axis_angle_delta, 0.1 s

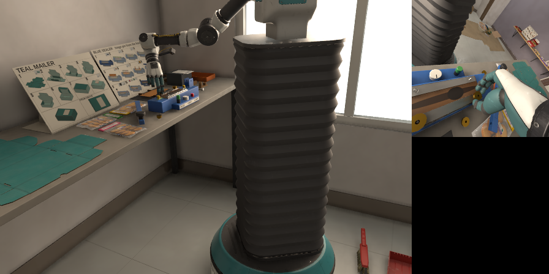R 452 -386 866, 0 0 -100, -10 99 0, 21, tips 16 29 124, 24 65 125, 6 65 125, -10 43 58, -22 41 52. Base. Camera 397 1229 1277, -9 -92 -38, -99 12 -5

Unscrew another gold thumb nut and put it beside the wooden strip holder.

position: 0.1 0.0 0.0; rotation: 0.00 0.01 -1.00 18.5; gripper: 2.8; thumb: -0.1 -0.4 -0.1; index: 0.0 0.4 0.0; middle: 0.0 0.4 0.0; ring: 0.0 -0.2 0.4; little: 0.0 -0.1 0.4
base: 0.0 0.0 0.0
